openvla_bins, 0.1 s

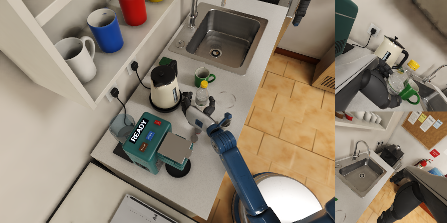R 452 -367 713, 5 48 87, 31 -84 45, 128, tips 21 -9 177, 33 138 180, 9 143 178, -14 57 93, -31 56 85. L 164 -70 1028, 22 -65 72, 97 17 -15, 81, tips 21 -15 177, 30 -117 178, 6 -118 178, -18 -119 173, -39 -121 155. Camera 979, -5 -47 -88

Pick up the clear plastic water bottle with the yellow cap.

128 131 131 130 142 154 213 128 131 128 128 127 128 128 125 128 128 128 128 128 128 128 129 124 132 128 128 128 152 128 128 128 128 129 128 128 129 128 128 129 128 128 129 128
